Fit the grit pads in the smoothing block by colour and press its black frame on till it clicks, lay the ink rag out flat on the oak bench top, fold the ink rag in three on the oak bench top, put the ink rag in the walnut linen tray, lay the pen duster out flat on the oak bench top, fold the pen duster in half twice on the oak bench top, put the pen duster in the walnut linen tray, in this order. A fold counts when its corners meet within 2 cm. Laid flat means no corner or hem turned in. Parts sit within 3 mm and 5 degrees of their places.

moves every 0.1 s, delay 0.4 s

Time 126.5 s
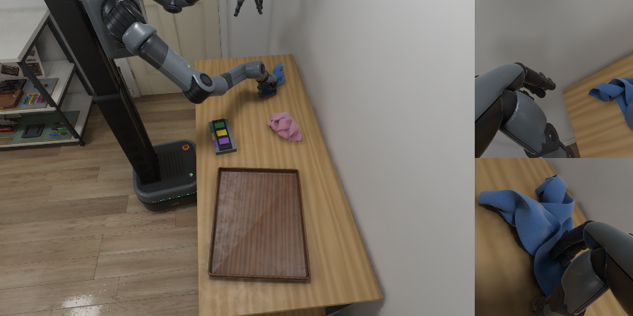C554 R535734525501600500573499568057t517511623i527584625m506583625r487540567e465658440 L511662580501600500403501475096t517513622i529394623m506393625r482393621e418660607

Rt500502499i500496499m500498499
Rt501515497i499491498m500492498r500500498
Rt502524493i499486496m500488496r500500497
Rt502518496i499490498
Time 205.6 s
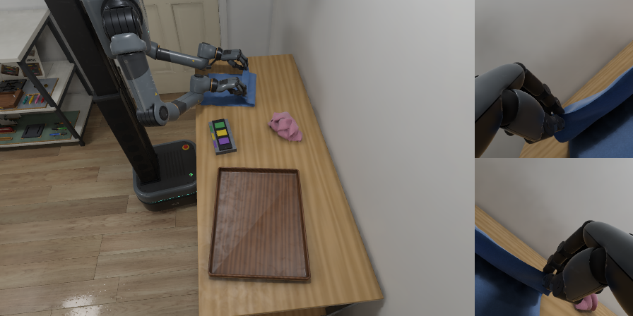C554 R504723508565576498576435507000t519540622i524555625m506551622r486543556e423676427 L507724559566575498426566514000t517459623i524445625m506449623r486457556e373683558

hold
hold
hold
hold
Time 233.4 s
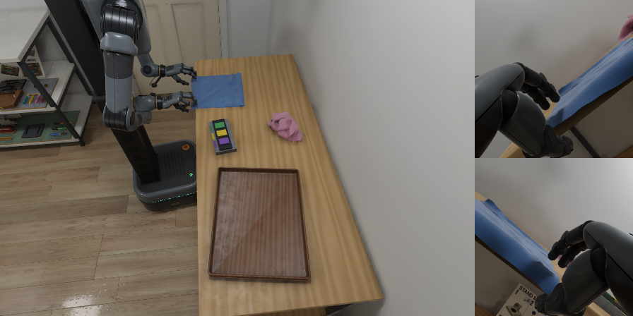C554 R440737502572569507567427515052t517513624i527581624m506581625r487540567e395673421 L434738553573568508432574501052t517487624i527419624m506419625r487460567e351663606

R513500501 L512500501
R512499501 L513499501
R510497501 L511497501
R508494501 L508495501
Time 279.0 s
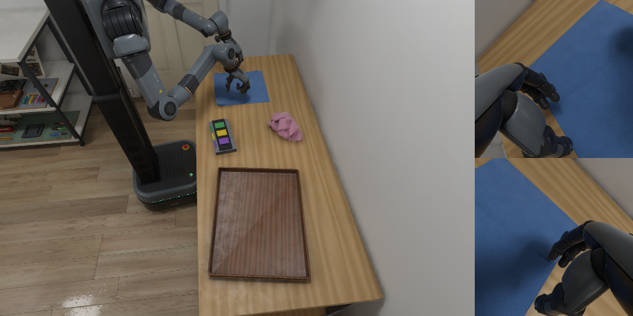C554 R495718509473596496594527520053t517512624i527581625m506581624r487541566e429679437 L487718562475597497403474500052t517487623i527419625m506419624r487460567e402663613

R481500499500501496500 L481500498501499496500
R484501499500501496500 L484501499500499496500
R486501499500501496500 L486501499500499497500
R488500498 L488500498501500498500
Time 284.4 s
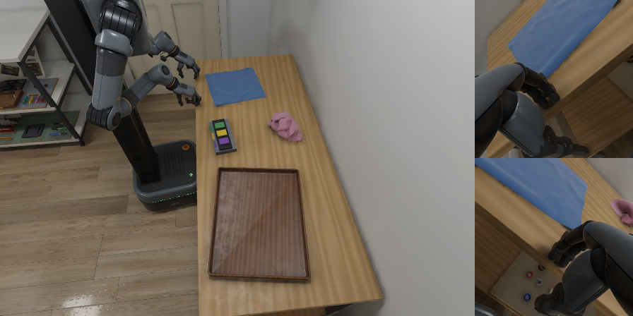C554 R438734503495600498598505517053t517512624i527581625m506581624r487541566e385667416 L431734556496600499400496496052t517487623i527419625m506419624r487460567e349654614

R501497500 L501498500
R503494501 L502495501
R506490501500500501500 L503491501500500501500
R510486501e507503501 L505488501
R514486502500500501500 L508486500500500501500
R518490502500500501500 L512489500500500502500
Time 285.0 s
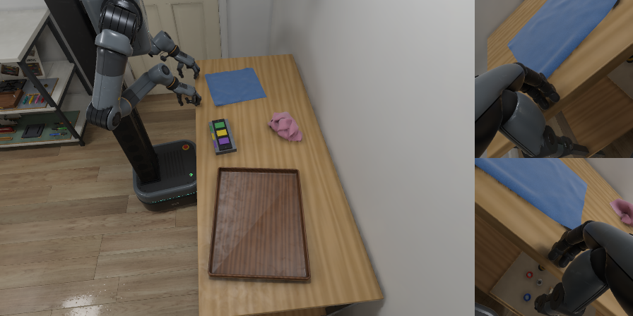C554 R438733503495600498598505517053t517512624i527581625m506581624r487541566e385667416 L431734556496600499400496496052t517487623i527419625m506419624r487460567e349654615

R521495503499500502500 L515494500e515505504
R525498503 L518498501500500502500
R527500504500500501500 L521500502
R528501504500500502500 L523501502500500502500
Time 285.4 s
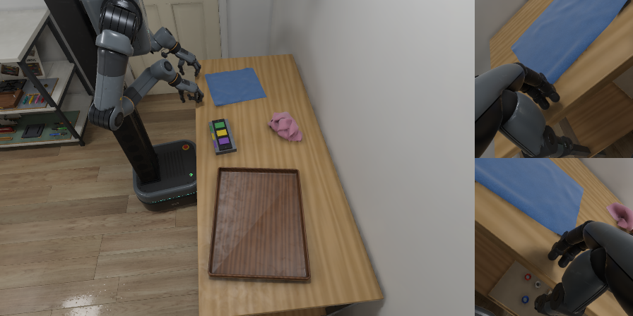C554 R442728503494600498598506517053t517512624i527581625m506581624r487541566e387668417 L433729557495600499400495496052t517487623i527419625m506419624r487460567e350653616

R528501503 L522501501
R527502503e520507507 L520503500
R525504503500500500500 L517506501
R521508502 L513509501
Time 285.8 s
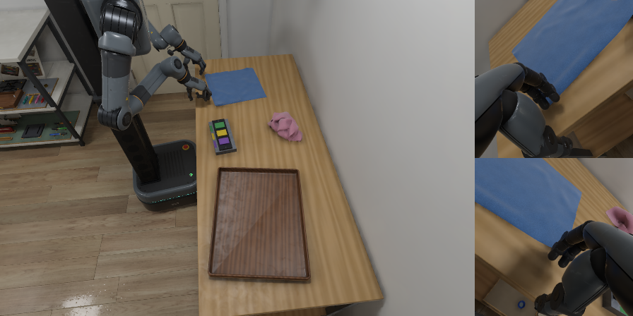C554 R452727505492600498598509517053t517512624i527581625m506581624r487541566e393672420 L441728557492600499400492496052t517487623i527419625m506419624r487460567e357657617

R515512502 L509512501
R509513501 L504511501
R503510500 L501509501
R500506500 L500505500
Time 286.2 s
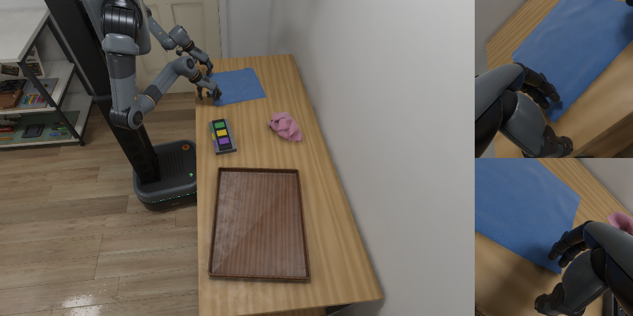C554 R464728507490599497598511517053t517512624i527581625m506581624r487541566e401676424 L450729558491600499401491496052t517487623i527419625m506419624r487460567e364661616

R499503500 L499503499
R499502500
R498502500 L498502500
R495502499 L496502500m500499501
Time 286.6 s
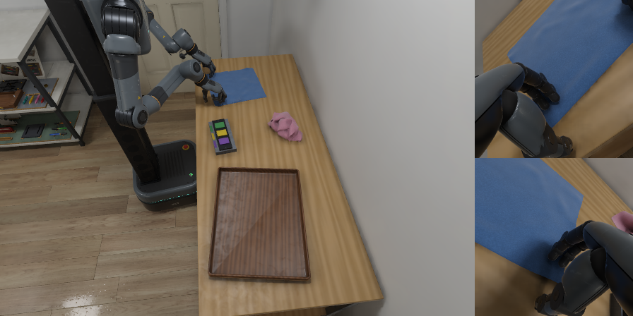C554 R468733507490599497598511517053t517512624i527581625m506581624r487541566e404677426 L452734559491600499400491496052t517487623i527419625m506419624r487460567e366663614

R492502499 L494502499
R488502498500500500500 L491502499
R484502498m500499501 L489502499
R482502497500500500500 L487502499500500500500i500501500
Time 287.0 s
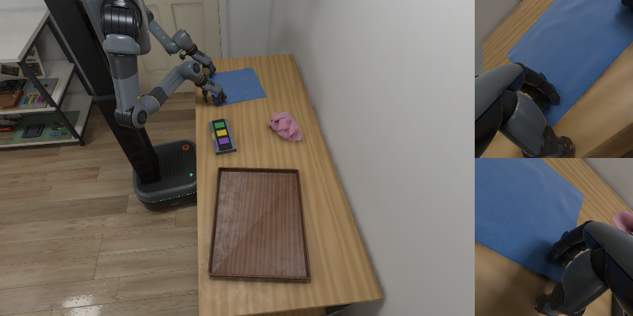C554 R468733507490600498598510517053t517512624i527581625m506581624r487541566e403677426 L452734558492600499400492496052t517487623i527419625m506419624r487460567e365663614

R481502497500500500500i500499500 L486503499
R480502497500500500500i500499499 L486503499500500500500e492495502
R481502497 L486502499
R481502497500500500500e491494493 L486502499499500500500
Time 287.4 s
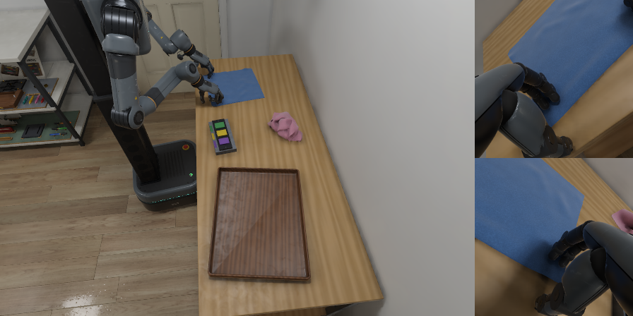C554 R464734507491600498598509517053t517512624i527582625m506582624r487541566e400676425 L449734558492600499400492496053t517488623i527418625m506418624r487460567e363662614

R480502498 L486503498
R480502497500500500500i500501501 L486503498500500500500
R480503497500500500500 L485503498m500501500
R481503497500500500500m500499500 L485503499500500500500
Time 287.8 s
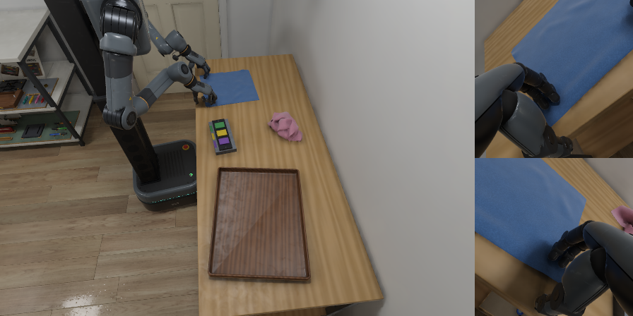C554 R456734505492600498598508517052t517512624i527580624m506581625r487541566e394673422 L444734557494600500400494496053t517488623i527419625m506418625r487460567e359660615

R480503497500500500500 L486502499
R481502496500500500500 L487502499m500501501
R483502496i500499500 L488502499500499500500
R487502498500500500500 L490503499m500502501
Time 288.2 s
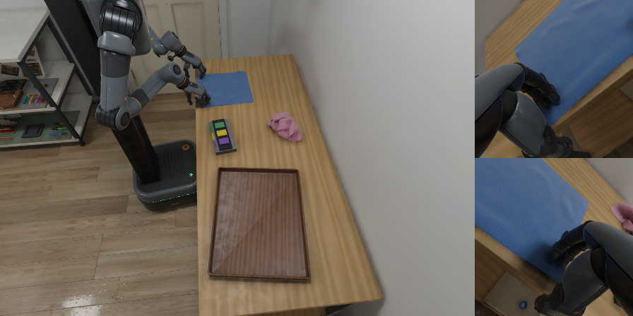C554 R448734504494600498598506517053t517512624i527581625m506581625r487541566e390671420 L439734556495600499400495496053t517488623i527419625m506418624r487460567e354658614

R490502499 L492503500
R493502499 L495503500
Ri500499499
R498502499
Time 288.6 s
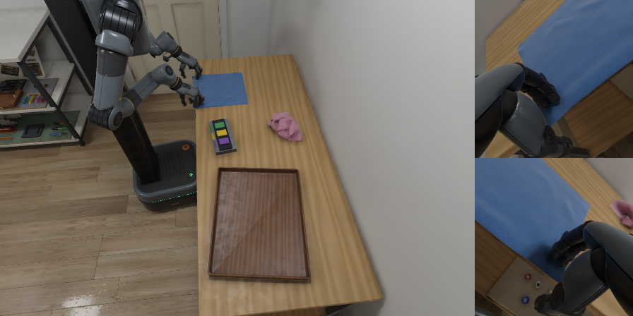C554 R441734503495600498598505517053t517512624i527581625m506581625r487541566e385668417 L434734556496600499400496496052t517488623i527419625m506418625r487460567e350656614

hold
Ri500501500
hold
hold
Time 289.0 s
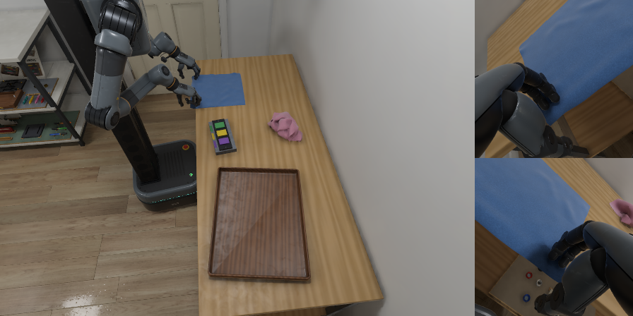C554 R438734503496600498598505517052t517512624i527581625m506581625r487541566e384667417 L432735555497600500400497495052t517488623i527419625m506419625r487460567e349656613

R499501499500500500500 L497502500500500500500m500500501
R499500499500500499500m500501500 L497502500500500499500m500499500
R499499499500500496500m500501500e501498497 L498501501500500496500
R499498500501500493500 L498500500500500493500
R498498501502500488500 L498499499501500489500
R497499500502500485500 L498499499502500486500e486496494
R497500500501500484500m500499500 L497499499502501484500
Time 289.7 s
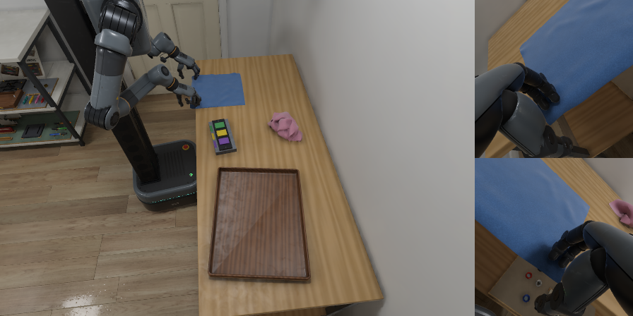C554 R438734502497600498598504517052t517512624i527581624m506581625r487541566e383666416 L432735555498600500400498496052t517488623i527419625m506419625r487460567e348655613

R498501500501500483500 L498501498501501483500
R499503501502500483500 L498504498501500482500
R499505501502499483500 L499506498502500482500
R499506501502499483500 L500506498502501483500
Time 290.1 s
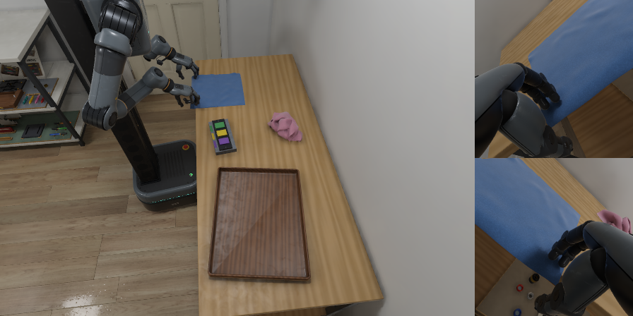C554 R438733502513599500598487517053t517512624i527581624m506582625r487541566e383665415 L432734555513599502401513496052t517488623i527419625m506419625r487460567e343654611

R500507500502500482500 L501506498501501483500
R500507500502500482500 L501506499501501482500
R501506501501499483500 L501506499501501482500
R501506501501499484500 L501506498502501483500
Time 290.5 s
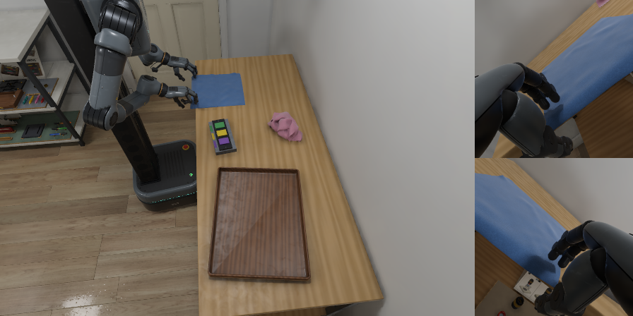C554 R438734503537593503591463517052t517512624i527581624m506581625r487541566e384665415 L432735555538592505408539497052t517488623i527419625m506419625r487460567e339654607

R501506500502500485500 L501505498502500485500
R501505500502500487500 L501505498501500488500
R501503500501500491500 L501504499501500491500
R501502501500500495500 L501502500500500494500
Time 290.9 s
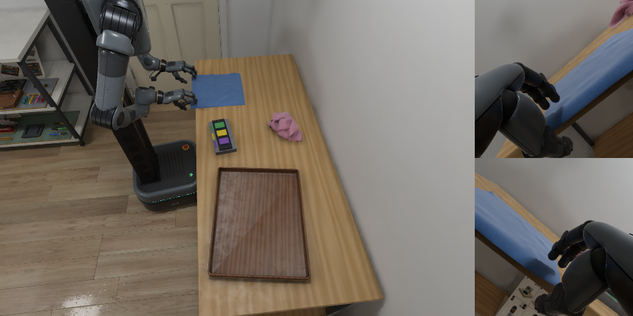C554 R439736503561579506578439516052t517512624i527581624m506581625r487541566e387669418 L433737554561579507421562500052t517488623i527419625m506419625r487460567e344658607

R501501500500500497500 L501501500500500497500
R505500501 L505500501
R510500501 L509500501
R512500501 L512499502
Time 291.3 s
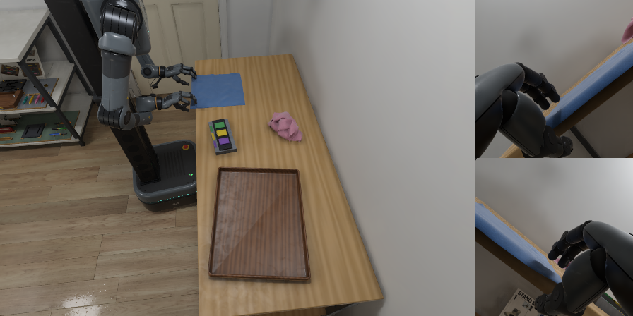C554 R440737503575566508565425514052t517512624i527581624m506581625r487541566e390673423 L434739554575565508434575501052t517488623i527419625m506419625r487460567e348664604

R512500501 L513499502
R510497501 L511497501
R508494501 L508494500
R505492500 L505492500
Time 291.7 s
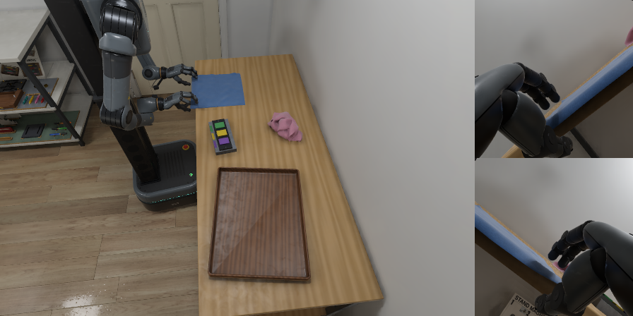C554 R442737504576564508563423514052t517512624i527581624m506581625r487541566e391674424 L436739554577563508437577501052t517488623i527419625m506419625r487460567e349665603

R503491500 L503491501
R501490500 L501490501
R500490500 L500489500
R500492500 L500492500
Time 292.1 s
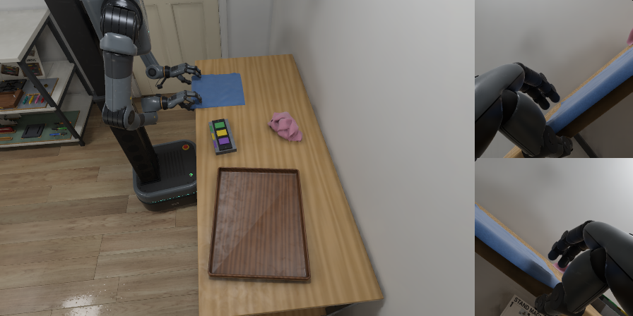C554 R446736504576564508563424514052t517512624i527581624m506581625r487541566e393674424 L441738554577563508436577501052t517488623i527419625m506419625r487460567e351665604

R500494500 L499495500
hold
L500499500
hold
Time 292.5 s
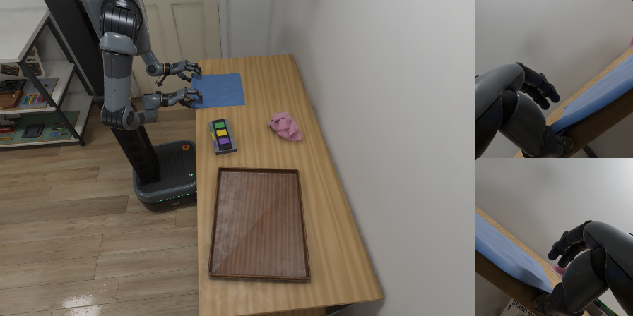C554 R447732504576564508563424514052t517512624i527581624m506581625r487541566e393673421 L442733555577563508436577501052t517488623i527419625m506419625r487460567e350663605

hold
R499501500t500505500i500495501m500495500 L499501500t500495500i500505500m500505500
R498502499 L498503500
R498502499t500505500i500495500m500495500 L497503499t500495500i500505500m500505500
R497503500t500504500i499494500m500495500 L497502499t500496500i500505500m500505500
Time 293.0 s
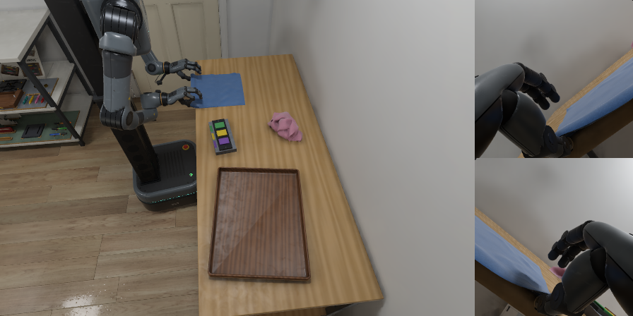C554 R447731504576564508563424515052t517512624i527581624m506581625r487541566e393672421 L442732555577563508436577501052t517488623i527419625m506419625r487460567e349663606

R497503500t500504500i499494500m500495500 L498502500t500497500i500505500m500505500
R498502500t500504500i499495500m500495500 L498503500t500497500i500505500m500505500
R499502500t500504500i499494500m500495500 L498502500t500497500i500505500m500505500
Rt500505500i499494500m500495500 L498502500t500496500i500505500m500505500
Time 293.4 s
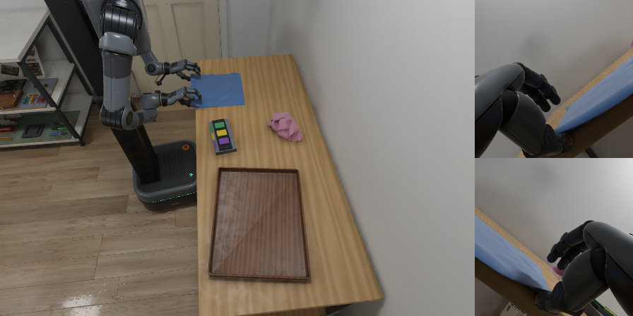C554 R446731504576564508563423514043t517516624i526576625m506576625r487541566e393672421 L441733555577563508436577501043t517483623i526424625m506423625r487460567e349663606

Rt500505500i499494500m500495500 L499501500i500505500m500505500
R499500500t500505500i499494500m500495500 Lt500496500i500505500m500505500
Rt500505500i499494500m500495500 Lt500496500i500505500m500505500
R500500500t500505500i499494500m500495500 Lt500496500i500505500m500506500
